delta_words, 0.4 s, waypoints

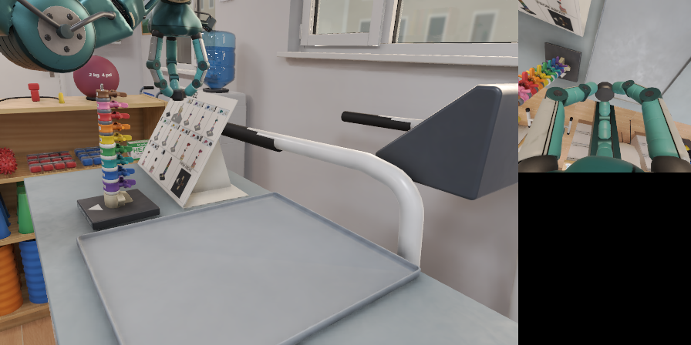R -153 63 695, 1 100 0, 40 0 -92, 27, tips 0 -22 152, 19 11 152, -19 11 153. Base. Camera 1231, 1 31 95, 100 -4 0

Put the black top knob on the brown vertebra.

R left 133 up 34 away 63 ccw 15 tipleft 1 close 15t500503499i494497498m505497498 B500500500
